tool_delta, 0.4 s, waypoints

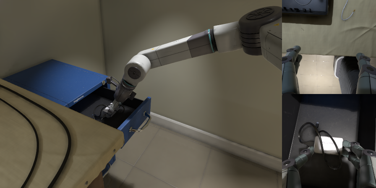R -104 489 635, -42 89 18, 32 -4 95, 62, tips 0 -42 146, 12 39 147, -12 36 147. L -332 221 -184, 0 100 0, 49 0 87, 126, tips 0 75 145, 12 -74 147, -12 -74 147. Camera 1043, 1 55 84, 100 -3 0

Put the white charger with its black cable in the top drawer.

R493500505500500500485t500511499i500487499m500494499 L500500500500500500500
